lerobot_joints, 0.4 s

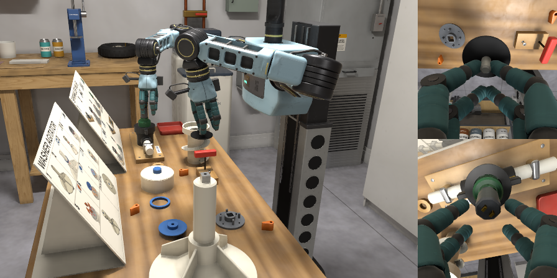R joints 104 35 -99 98 -79 87 -13, 475 -113 156, 0 0 -100, -27 -96 0, 40, tips 19 -29 131, 19 28 131, -19 28 131, -19 -28 131. L joints 127 71 -111 112 -67 108 -49, 372 319 230, -21 0 -98, 0 -100 0, 6, tips 19 9 130, 19 -13 130, -19 -7 130, -19 4 130. Torso joints 625. Base. Camera 636 1230 568, -26 -89 -37, -96 27 2
{"right_j1.pos": 103.5, "right_j2.pos": 34.9, "right_j3.pos": -98.8, "right_j4.pos": 97.9, "right_j5.pos": -79.1, "right_j6.pos": 87.2, "right_j7.pos": -12.6, "right_grip.pos": 36, "right_thumb_x.pos": 18.7, "right_thumb_y.pos": -28.6, "right_thumb_z.pos": 130.6, "right_index_x.pos": 18.6, "right_index_y.pos": 28.0, "right_index_z.pos": 130.8, "right_middle_x.pos": -18.6, "right_middle_y.pos": 27.6, "right_middle_z.pos": 131.1, "right_ring_x.pos": -18.6, "right_ring_y.pos": -27.7, "right_ring_z.pos": 130.9, "left_j1.pos": 126.6, "left_j2.pos": 71.4, "left_j3.pos": -110.7, "left_j4.pos": 111.8, "left_j5.pos": -66.6, "left_j6.pos": 108.0, "left_j7.pos": -48.6, "left_grip.pos": 5, "left_thumb_x.pos": 18.6, "left_thumb_y.pos": 9.0, "left_thumb_z.pos": 130.0, "left_index_x.pos": 18.6, "left_index_y.pos": -12.9, "left_index_z.pos": 130.4, "left_middle_x.pos": -18.6, "left_middle_y.pos": -6.6, "left_middle_z.pos": 130.2, "left_ring_x.pos": -18.6, "left_ring_y.pos": 3.9, "left_ring_z.pos": 130.1, "t1.pos": 625.1, "forward.pos": 0.0, "left.pos": 0.0, "turn_left.pos": 0.0}

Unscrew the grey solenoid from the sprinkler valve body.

{"right_j1.pos": 104.2, "right_j2.pos": 31.8, "right_j3.pos": -100.3, "right_j4.pos": 94.7, "right_j5.pos": -78.2, "right_j6.pos": 86.1, "right_j7.pos": 30.5, "right_grip.pos": 36, "right_thumb_x.pos": 18.7, "right_thumb_y.pos": -28.4, "right_thumb_z.pos": 130.5, "right_index_x.pos": 18.6, "right_index_y.pos": 27.7, "right_index_z.pos": 130.7, "right_middle_x.pos": -18.6, "right_middle_y.pos": 27.6, "right_middle_z.pos": 131.0, "right_ring_x.pos": -18.6, "right_ring_y.pos": -27.7, "right_ring_z.pos": 130.9, "left_j1.pos": 126.5, "left_j2.pos": 71.5, "left_j3.pos": -110.8, "left_j4.pos": 111.8, "left_j5.pos": -66.7, "left_j6.pos": 107.9, "left_j7.pos": -48.6, "left_grip.pos": 0, "left_thumb_x.pos": 18.6, "left_thumb_y.pos": -4.1, "left_thumb_z.pos": 123.9, "left_index_x.pos": 18.6, "left_index_y.pos": 7.3, "left_index_z.pos": 120.4, "left_middle_x.pos": -18.6, "left_middle_y.pos": 13.4, "left_middle_z.pos": 119.4, "left_ring_x.pos": -18.6, "left_ring_y.pos": -15.6, "left_ring_z.pos": 118.2, "t1.pos": 625.8, "forward.pos": 0.0, "left.pos": 0.1, "turn_left.pos": 0.0}
